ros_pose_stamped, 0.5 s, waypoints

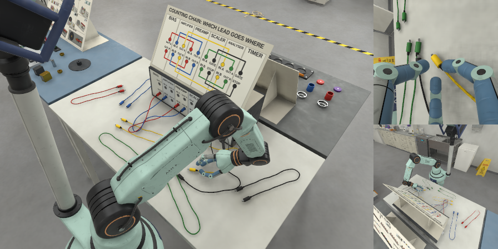R 371 2 39, -41 71 -56, 29 -49 -83, 22, tips 0 -19 145, 16 9 145, -16 9 145. Base. Camera -130 -355 925, 52 46 -72, 66 -75 0
pose: {position: {x: 0.3709, y: 0.0019, z: 0.0388}, orientation: {x: -0.854, y: -0.232, z: 0.120, w: 0.451}}
gripper: {position: 0.0217}
thumb: {thumb_x: 0.0000, thumb_y: -0.0191, thumb_z: 0.1455}
index: {index_x: 0.0160, index_y: 0.0093, index_z: 0.1453}
middle: {middle_x: -0.0163, middle_y: 0.0094, middle_z: 0.1453}
base: {forward: 0.0000, left: 0.0000, turn_left: 0.000}

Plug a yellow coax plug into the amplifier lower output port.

pose: {position: {x: 0.3584, y: 0.0138, z: 0.0155}, orientation: {x: -0.851, y: -0.229, z: 0.124, w: 0.457}}
gripper: {position: 0.0229}
thumb: {thumb_x: 0.0000, thumb_y: -0.0200, thumb_z: 0.1464}
index: {index_x: 0.0169, index_y: 0.0095, index_z: 0.1461}
middle: {middle_x: -0.0170, middle_y: 0.0095, middle_z: 0.1461}
